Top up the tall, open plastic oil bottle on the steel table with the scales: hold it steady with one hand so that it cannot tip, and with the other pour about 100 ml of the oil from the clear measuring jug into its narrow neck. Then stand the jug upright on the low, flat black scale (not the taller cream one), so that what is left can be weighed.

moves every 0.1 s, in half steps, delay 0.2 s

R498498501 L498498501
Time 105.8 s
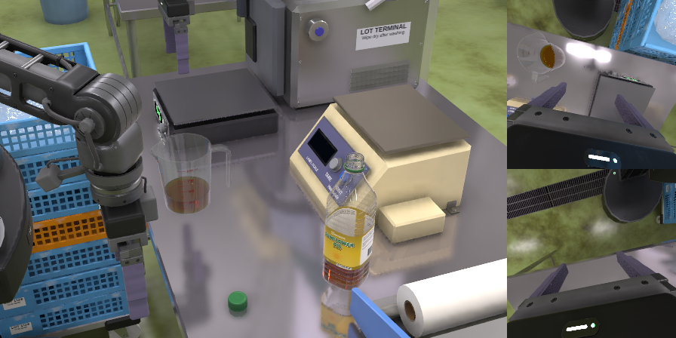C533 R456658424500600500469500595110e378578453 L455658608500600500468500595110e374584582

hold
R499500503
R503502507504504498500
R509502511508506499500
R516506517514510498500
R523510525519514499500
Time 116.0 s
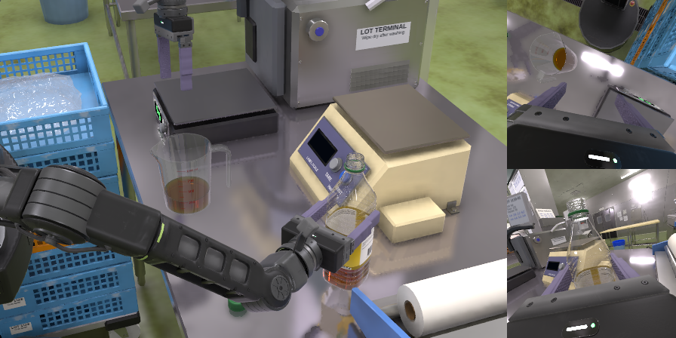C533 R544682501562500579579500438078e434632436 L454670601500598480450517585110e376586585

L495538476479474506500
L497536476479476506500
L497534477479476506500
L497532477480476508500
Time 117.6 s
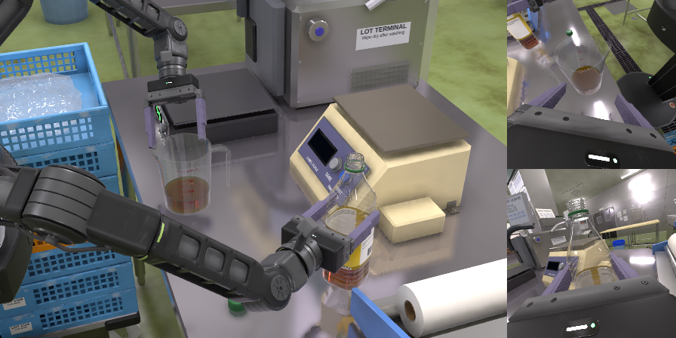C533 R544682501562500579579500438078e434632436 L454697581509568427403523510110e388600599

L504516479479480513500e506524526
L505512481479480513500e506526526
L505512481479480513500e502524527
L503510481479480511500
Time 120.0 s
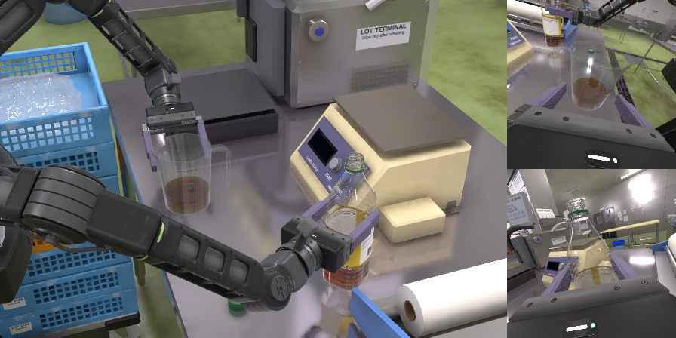C533 R544682501562500579579500438078e434632436 L457704571524543413404500473110e390610610

L502510484
L503512481
L505512481
L506514478
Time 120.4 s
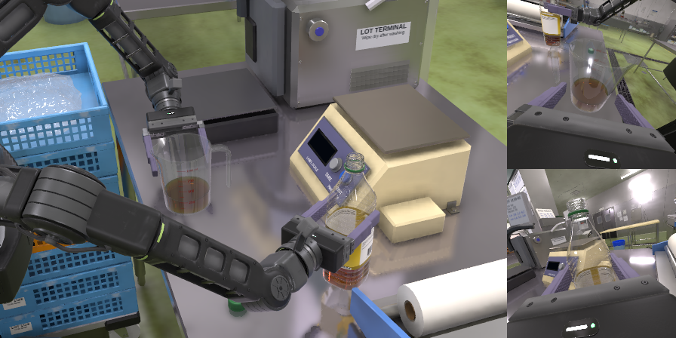C533 R544682501562500579579500438078e434632436 L458706569524543413404500474110e391611610

L506514478
L504514479
L504514479
L505514476
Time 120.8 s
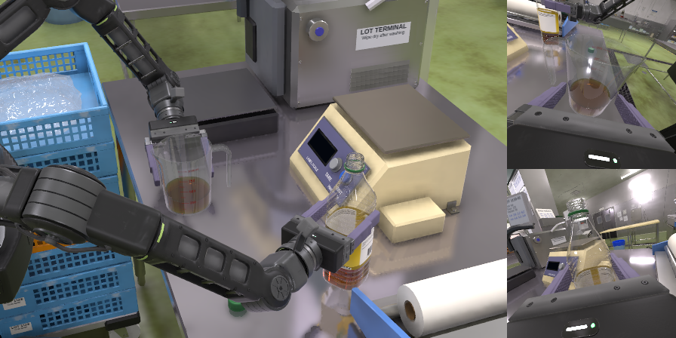C533 R544682501562500579579500438078e434632436 L459709564523543413403499474110e393613609

L505512476
L503512480
L502510484
L501508487
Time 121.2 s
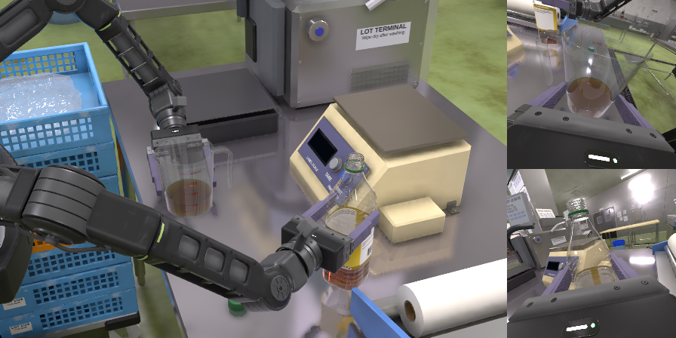C533 R544682501562500579579500438078e434632436 L461712559524543413404500474110e395615608

hold
L500502496
hold
L498498501502500499460
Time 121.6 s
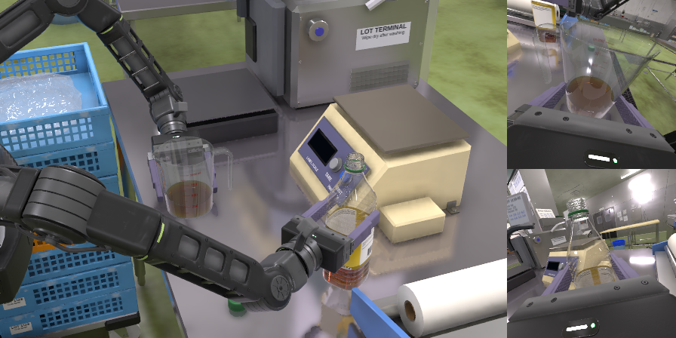C533 R544682501562500579579500438078e434632436 L461714556524543413404500474110e396616607

L498498501502500499460
L498498501500500500460
hold
hold
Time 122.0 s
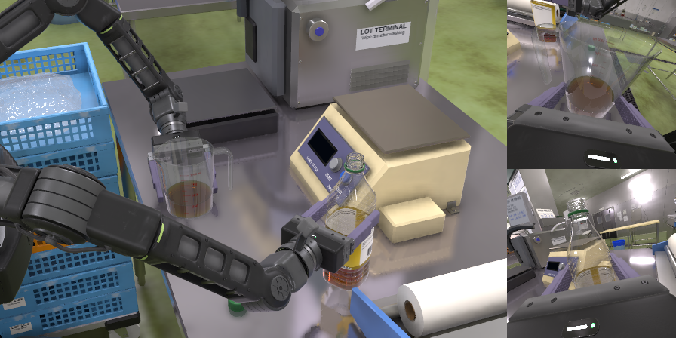C533 R544682501562500579579500438078e434632436 L462714556524544413404500474109e396616607

hold
hold
hold
hold
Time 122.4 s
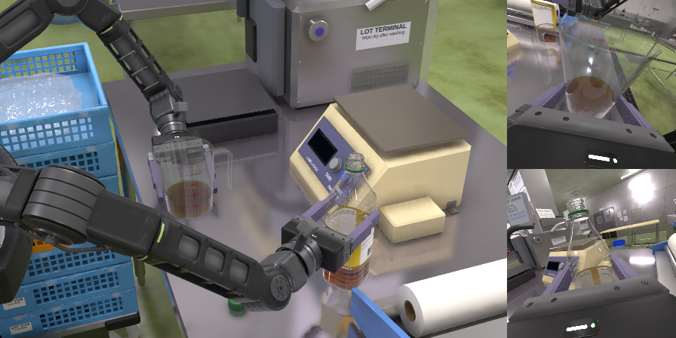C533 R544682501562500579579500438078e434632436 L462714556524544413404500474109e396616607

hold
hold
L498498501500500500514
hold
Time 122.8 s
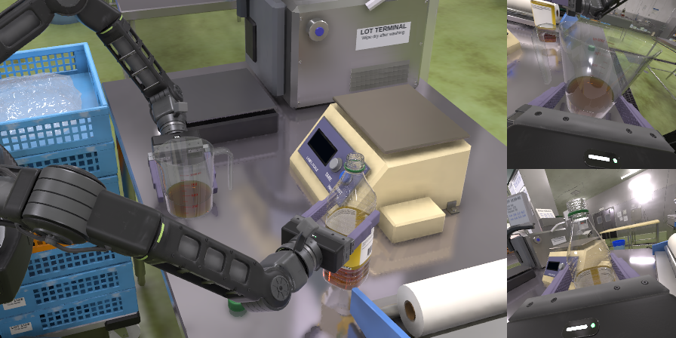C533 R544682501562500579579500438078e434632436 L462714556524544413404500474109e396616607

hold
hold
hold
hold
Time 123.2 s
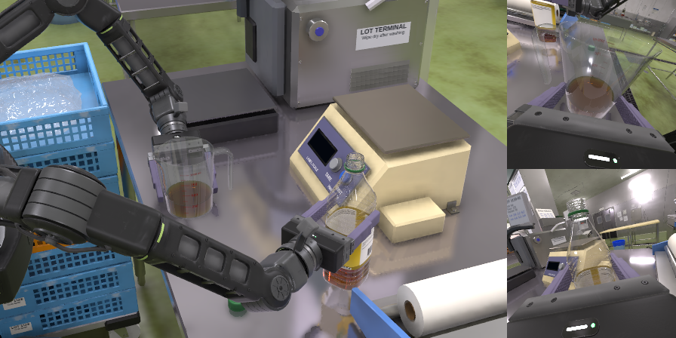C533 R544682501562500579579500438078e434632436 L462714556524544413404500474110e396616607

hold
hold
L498500501
L498502501497498499500
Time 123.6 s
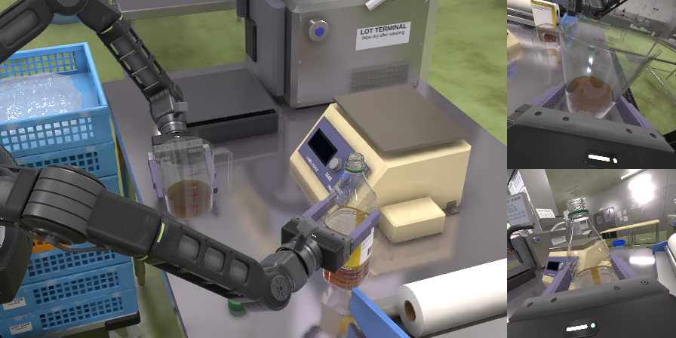C533 R544682501562500579579500438078e434632436 L462714556524544413404500474110e396616607

L498506501
L498506501500496500500
L498506501500492500500
L496506500500490500500
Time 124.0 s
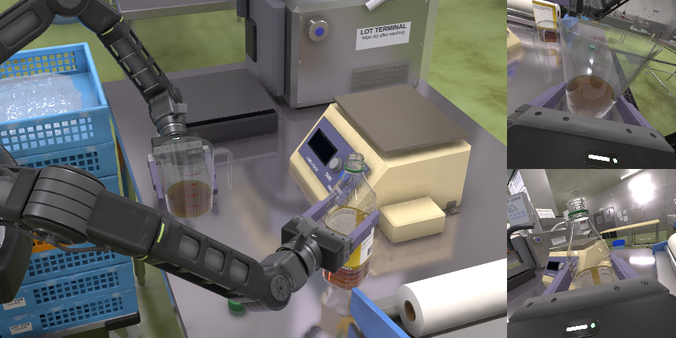C533 R544682501562500579579500438078e434632436 L462715556525543413404500472110e396617607

L498504501500488500500
L500502500497486499500
L499500498497486497500
L501498497497486497500
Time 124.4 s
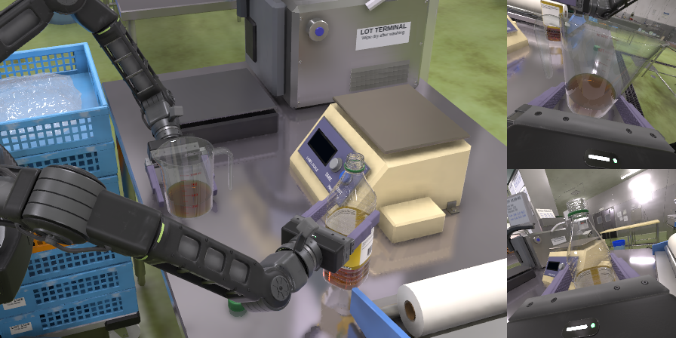C533 R544682501562499579579500438078e434632436 L462716556532542415407500464110e395616608

L501498497495486498500
L502500495495486498500
L502498495494486496500
L502498495494486496500
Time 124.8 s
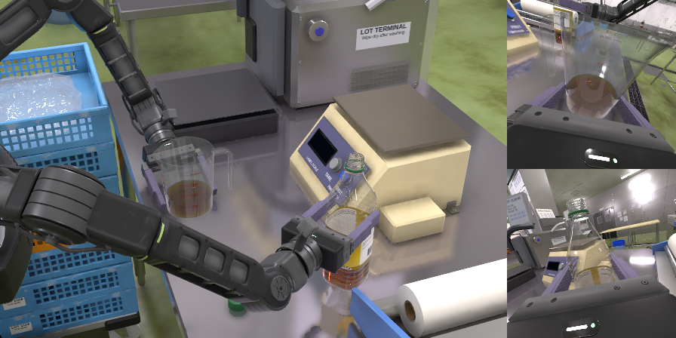C533 R544682501562500579579500438078e434632436 L462717555542539418411500454110e393616611

L502500495494488496500
L504500494494490496500
L504498494495492498500
L502498495495496498500
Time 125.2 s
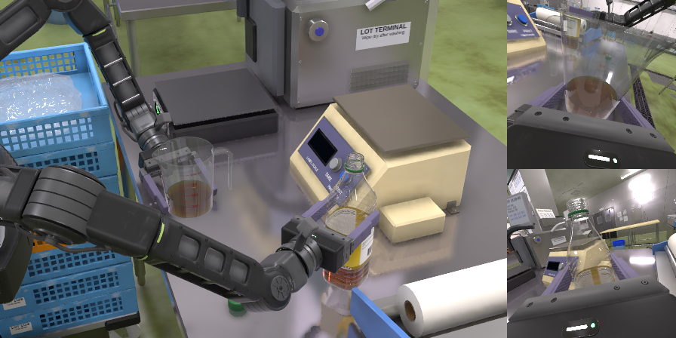C533 R544682501562500579579500438078e434632436 L463717554551534421416500446110e392617613

L500498496497498497500
hold
hold
hold
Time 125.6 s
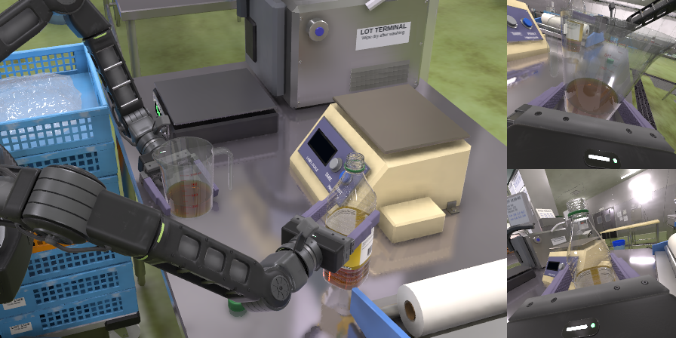C533 R544682501562500579579500438078e434632436 L464717553554531422418500443110e392619615

L498498501499500498460
L498498501499500498460
L498500501500500500460
hold
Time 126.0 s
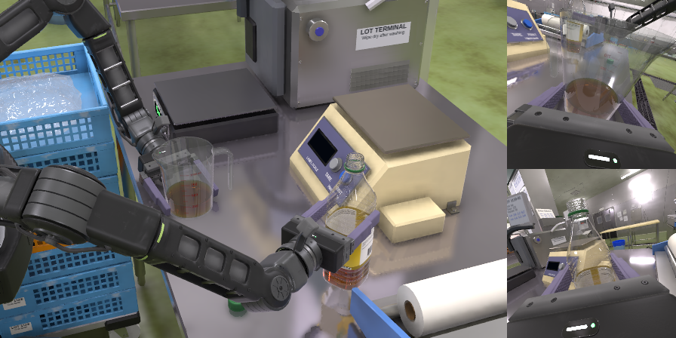C533 R544682501562500579579500438078e434632436 L464717553554530422418500443110e392619615

hold
L498498501500500500490
L498498501500500500490
L498498501500500500490
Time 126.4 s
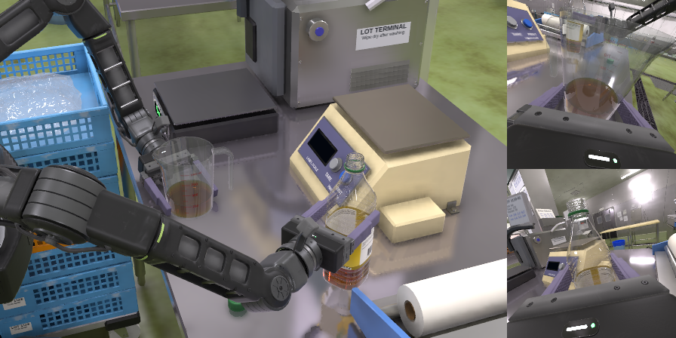C533 R544682501562500579579500438078e434632436 L464717553554531422418500443107e392619615

hold
hold
hold
hold
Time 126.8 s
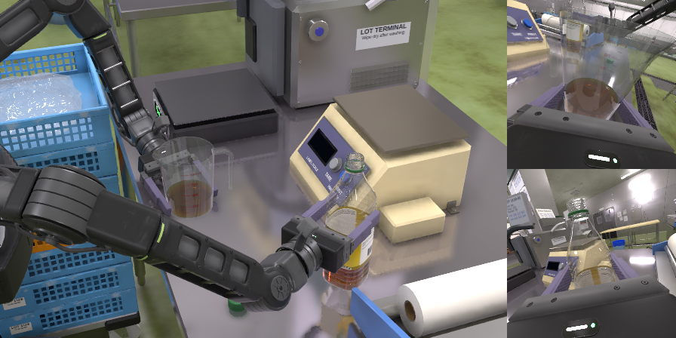C533 R544682501562500579579500438078e434632436 L464717553554531422418500443107e392619615

L497496499
L497494499
L499486498
L500480500
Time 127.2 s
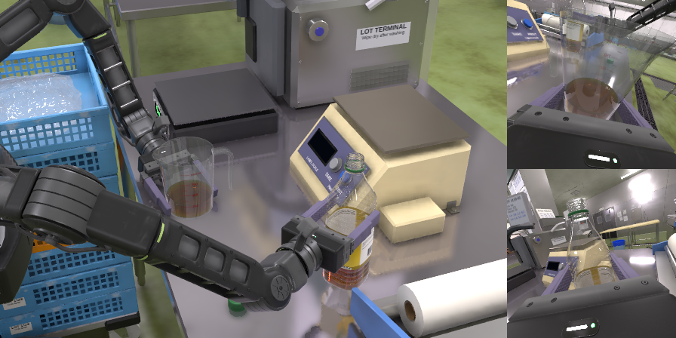C533 R544682501562500579579500438078e434632436 L464717553554531422418500443107e392619615

L498474501
L498470501
L498468501
L497470499
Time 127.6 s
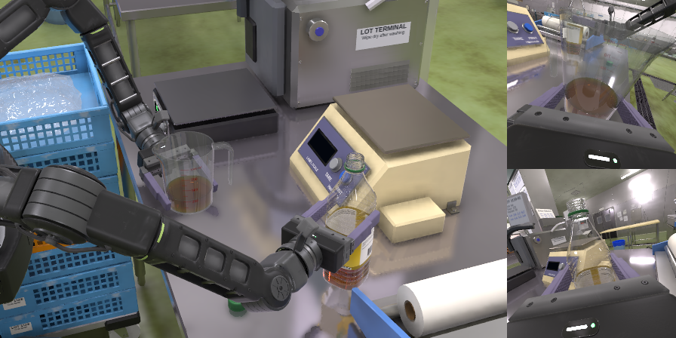C533 R544682501562500579579500438078e434632436 L464713553554531422418500443107e391616614

L498472501
L498476501
L498486501
L498492501
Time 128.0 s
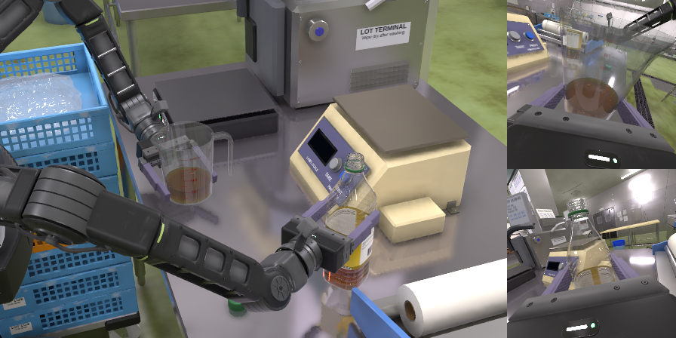C533 R544682501562499579579500438078e434632436 L464707553554531422418500443107e388611613

hold
L498496501
hold
hold
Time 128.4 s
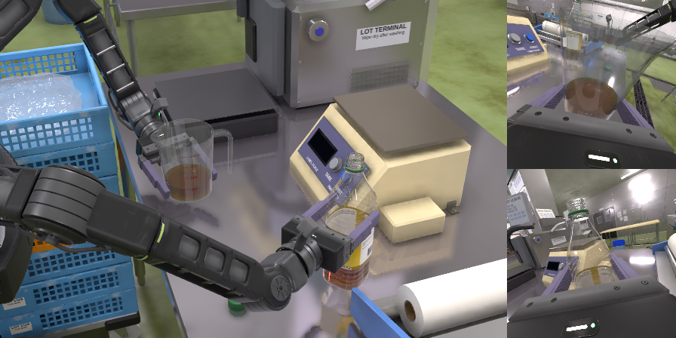C533 R544682501562500579579500438078e434632436 L464706553554531422418500443107e387610613

L498496501
L498494501
L498488501
L500480500
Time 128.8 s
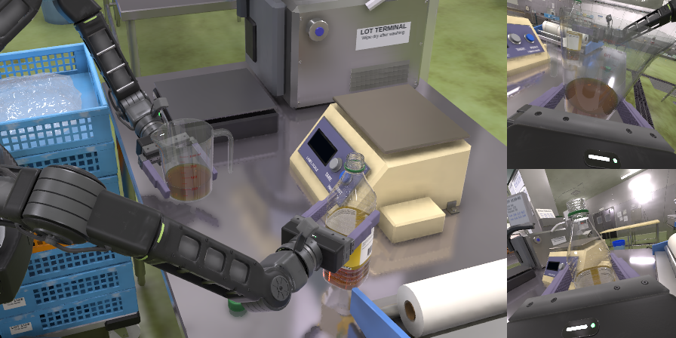C533 R544682501562499579579500438078e434632436 L464705553554531422418500443107e387610613

L504470498497498499500
L507462497499494498500
L516454498500490500500
L523448497500486500500
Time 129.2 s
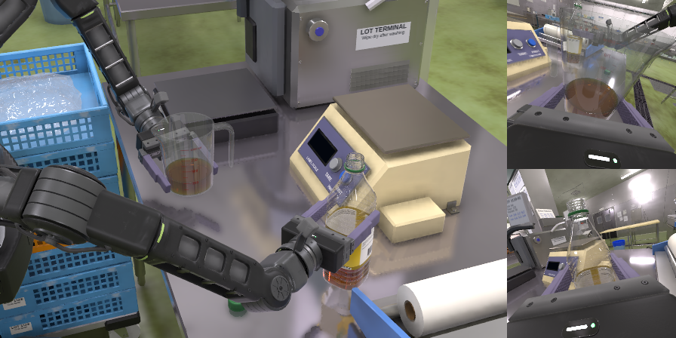C533 R544682501562499579579500438078e434632436 L465701553555530422419500442107e386608612

L532448498499482498500
L537450496499478498500
L542454496500476500500
L544456497500476500500
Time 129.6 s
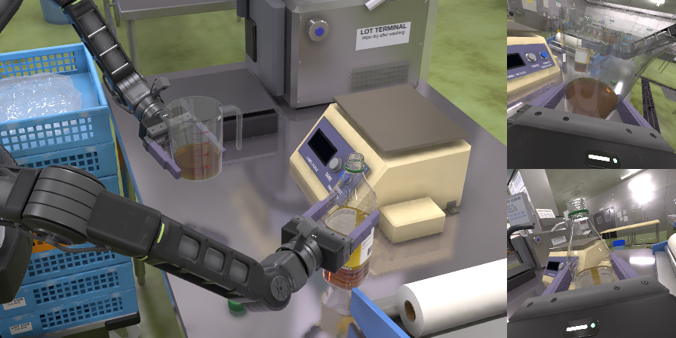C533 R544682501562499579579500438078e434632436 L472690552564530430426500432107e381601610

L548458496499474498500
L549462498499474498500e502482469
L549462498499474498500e505482465
L550464497502472499500e507486465
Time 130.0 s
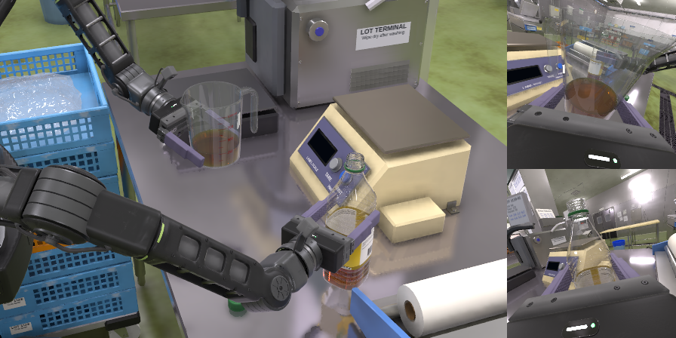C533 R544682501562499579579500438078e434632436 L482681551577530443441500419107e378596605

L550468497503472497500
L548468496504474494500
L543474495505478496500
L538480498505482496500
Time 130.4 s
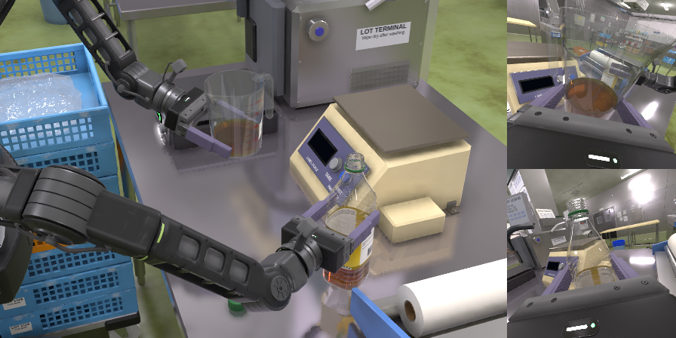C533 R544682501562499578578500438078e434632436 L494675550587530461459501409107e380593597

L532484500505484496500e517490426
L528490500505486496500e514482380
L523488497505488496500e507488353
L522484500505488496500e500502340
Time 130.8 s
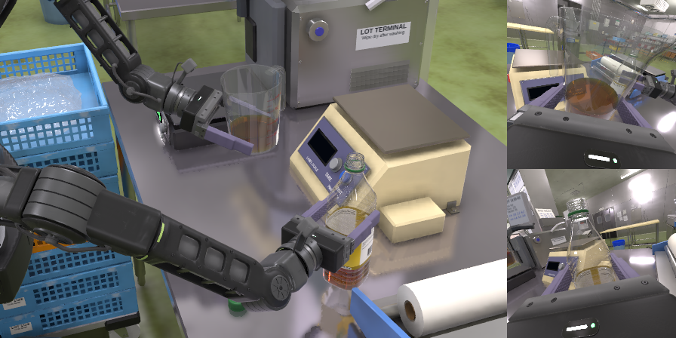C533 R544682501562500578578500438078e434632436 L502672549591529472470504405107e383591586

L523482504505488496500e497522333
L525480503506488493500e493550324
L530476501508488493500e491588312
L533472497510486492500e487620320
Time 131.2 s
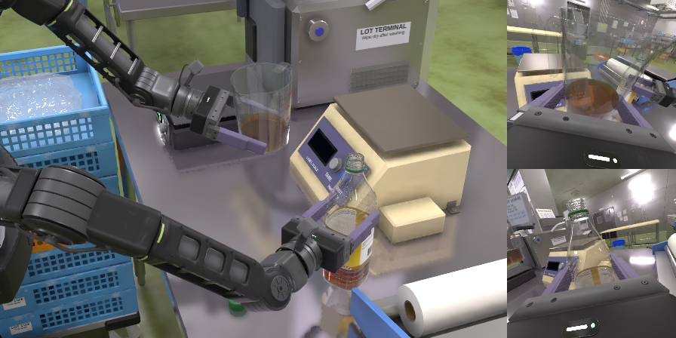C533 R544682501562500579579500438078e434632436 L507670548594529481478507403107e384591553

L536470494511484489500e486634354
L542470492513482488500e491638393
L550472490515482490500e501622433
L555474491518482491500e512596465
